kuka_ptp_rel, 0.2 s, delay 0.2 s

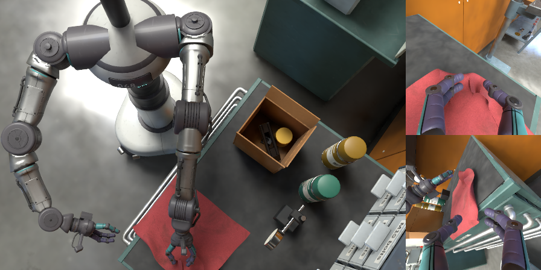R joints 81 34 84 51 -16 -48 59, 504 -110 46, 36 85 -38, 37 -50 -78, 30, tips 0 -21 96, 8 20 97, -8 20 97. L joints 105 -9 9 39 -16 -13 105, 597 66 72, 79 -16 -59, -15 -99 6, 26, tips 0 19 96, 8 -18 97, -8 -18 96. Torso joints 323. Camera 496 141 1257, -19 2 -98, 13 99 0

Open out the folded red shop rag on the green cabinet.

R: PTP_REL {A1 0.00, A2 -0.17, A3 0.01, A4 -0.40, A5 0.02, A6 -0.24, A7 -0.02}
R: GRIP(29.3)
L: PTP_REL {A1 9.38, A2 0.15, A3 -0.64, A4 13.81, A5 0.96, A6 4.73, A7 1.18}
L: GRIP(39.6)
L: SET_thumb({thumb_x 0.0, thumb_y 1.5, thumb_z 0.0})
L: SET_index({index_x 0.0, index_y -1.5, index_z 0.0})
L: SET_middle({middle_x 0.0, middle_y -1.5, middle_z 0.0})
